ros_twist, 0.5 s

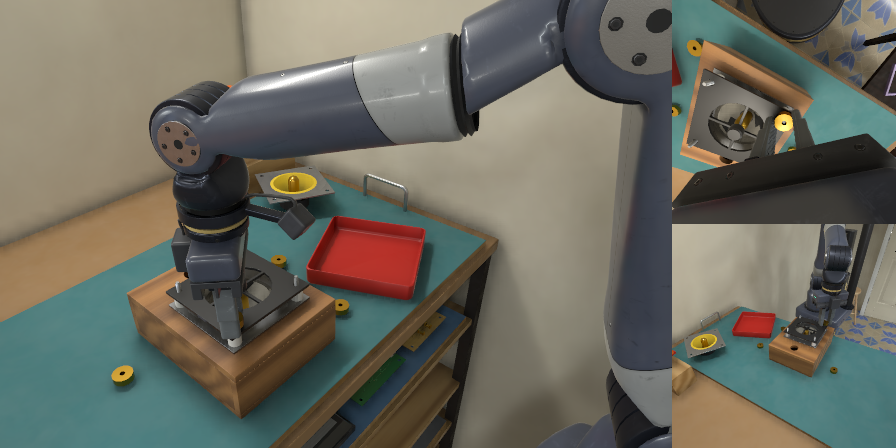R 453 223 126, -1 -1 -100, -79 61 0, 25. Camera 67 421 511, 62 -58 -53, -68 -73 0

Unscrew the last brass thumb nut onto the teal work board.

twist: {linear: {x: 0.000, y: 0.000, z: 0.001}, angular: {x: 0.00, y: 0.00, z: 2.01}}
gripper: {position: 0.000}
